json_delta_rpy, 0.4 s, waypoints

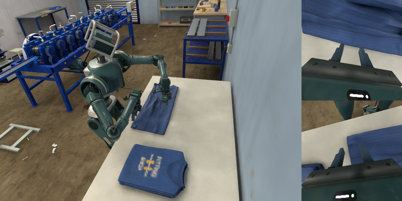R 265 -129 902, -18 -1 -98, 0 100 -1, 47. L 467 34 907, 0 -1 -100, 0 100 -1, 46. Base. Camera 736 -1128 1817, -26 77 -58, 96 27 -7

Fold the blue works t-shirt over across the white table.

{"right": {"position": {"x": -0.2, "y": 27.1, "z": 0.4}, "rotation": {"roll": 0.0, "pitch": -1.0, "yaw": 0.0}}, "left": {"position": {"x": 0.0, "y": 0.2, "z": 0.0}}, "base": {"forward": 0.0, "left": -25.3, "turn_left": 0.0}}
